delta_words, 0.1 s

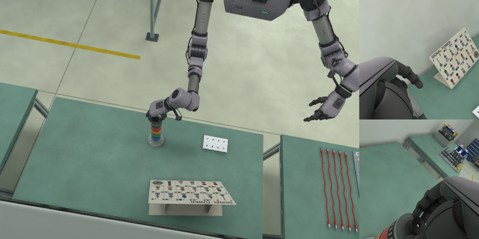R -2 1129 503, 1 100 1, -100 1 -8, 28, tips 16 25 125, 22 68 125, 5 68 125, -12 43 57, -28 40 51. L 672 898 462, -23 97 12, 38 -3 92, 48, tips 15 -3 124, 24 -90 126, 5 -43 74, -11 -40 66, -27 -38 59. Base. Camera 1452, 9 91 41, 99 -10 0

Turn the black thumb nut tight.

R left 2 up 1 ccw 27t499500500i500500500m500499500r500499504l501497506 L right 0 open 1t500500500i500500500m500500500r500500499l500500500 B500500500
